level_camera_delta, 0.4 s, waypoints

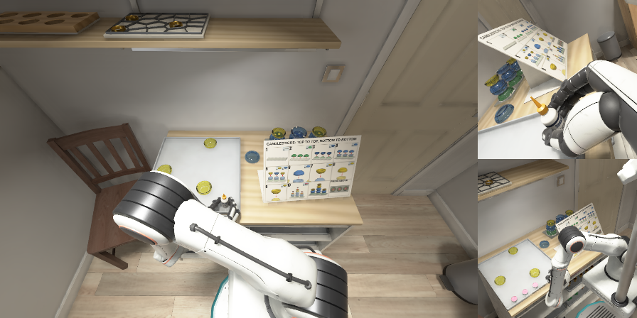R -59 777 393, 17 38 91, 98 -1 -18, 28, tips 22 38 177, 34 87 178, 9 88 178, -14 59 84, -30 58 76. Base. Head 0 50. Camera 828, 0 77 64, 100 0 0

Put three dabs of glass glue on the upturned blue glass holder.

R501501500500500500502t500499500i500501500m500501500r500500500l500500499 B500500500 E499500
